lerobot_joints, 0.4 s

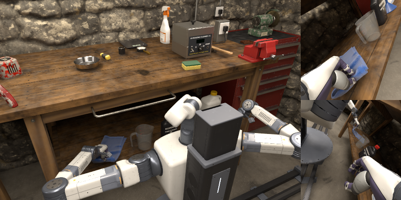R joints 81 137 -70 135 136 -76 -63, 198 -394 621, 0 -2 -100, 50 87 -1, 30, tips 15 24 125, 21 70 126, 4 69 125, -13 70 121, -28 72 109. L joints 68 90 -84 124 81 -29 1, 458 309 488, 15 -11 -98, -81 56 -18, 2, tips 16 -35 125, 20 -54 127, 4 -51 127, -12 -47 121, -28 -50 109. Torso joints 242. Base. Camera -575 456 1477, 79 -35 -50, -41 -91 -2
{"right_j1.pos": 80.9, "right_j2.pos": 136.6, "right_j3.pos": -70.2, "right_j4.pos": 135.4, "right_j5.pos": 135.8, "right_j6.pos": -76.3, "right_j7.pos": -62.6, "right_grip.pos": 31, "right_thumb_x.pos": 15.0, "right_thumb_y.pos": 24.3, "right_thumb_z.pos": 124.5, "right_index_x.pos": 20.8, "right_index_y.pos": 69.7, "right_index_z.pos": 125.8, "right_middle_x.pos": 4.2, "right_middle_y.pos": 69.3, "right_middle_z.pos": 125.5, "right_ring_x.pos": -12.6, "right_ring_y.pos": 69.5, "right_ring_z.pos": 121.3, "right_little_x.pos": -28.0, "right_little_y.pos": 71.9, "right_little_z.pos": 109.3, "left_j1.pos": 68.2, "left_j2.pos": 90.1, "left_j3.pos": -84.3, "left_j4.pos": 124.2, "left_j5.pos": 80.8, "left_j6.pos": -29.1, "left_j7.pos": 0.7, "left_grip.pos": 2, "left_thumb_x.pos": 15.9, "left_thumb_y.pos": -35.4, "left_thumb_z.pos": 125.2, "left_index_x.pos": 20.1, "left_index_y.pos": -53.7, "left_index_z.pos": 126.5, "left_middle_x.pos": 3.7, "left_middle_y.pos": -50.5, "left_middle_z.pos": 127.2, "left_ring_x.pos": -12.4, "left_ring_y.pos": -46.8, "left_ring_z.pos": 121.2, "left_little_x.pos": -28.0, "left_little_y.pos": -49.5, "left_little_z.pos": 109.0, "t1.pos": 241.7, "forward.pos": 0.0, "left.pos": 0.0, "turn_left.pos": 0.0}

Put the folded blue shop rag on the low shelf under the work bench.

{"right_j1.pos": 80.9, "right_j2.pos": 136.6, "right_j3.pos": -70.2, "right_j4.pos": 135.4, "right_j5.pos": 135.8, "right_j6.pos": -76.3, "right_j7.pos": -62.6, "right_grip.pos": 31, "right_thumb_x.pos": 14.9, "right_thumb_y.pos": 23.9, "right_thumb_z.pos": 124.5, "right_index_x.pos": 20.8, "right_index_y.pos": 70.4, "right_index_z.pos": 125.7, "right_middle_x.pos": 4.2, "right_middle_y.pos": 69.3, "right_middle_z.pos": 125.5, "right_ring_x.pos": -12.6, "right_ring_y.pos": 69.5, "right_ring_z.pos": 121.3, "right_little_x.pos": -27.9, "right_little_y.pos": 71.8, "right_little_z.pos": 109.3, "left_j1.pos": 65.5, "left_j2.pos": 91.6, "left_j3.pos": -86.2, "left_j4.pos": 123.1, "left_j5.pos": 84.1, "left_j6.pos": -25.5, "left_j7.pos": -6.1, "left_grip.pos": 0, "left_thumb_x.pos": 17.6, "left_thumb_y.pos": -59.7, "left_thumb_z.pos": 115.6, "left_index_x.pos": 19.5, "left_index_y.pos": -39.1, "left_index_z.pos": 120.7, "left_middle_x.pos": 4.4, "left_middle_y.pos": -41.5, "left_middle_z.pos": 122.4, "left_ring_x.pos": -12.4, "left_ring_y.pos": -47.1, "left_ring_z.pos": 121.2, "left_little_x.pos": -27.8, "left_little_y.pos": -49.9, "left_little_z.pos": 109.2, "t1.pos": 241.7, "forward.pos": 0.0, "left.pos": 0.1, "turn_left.pos": 0.0}
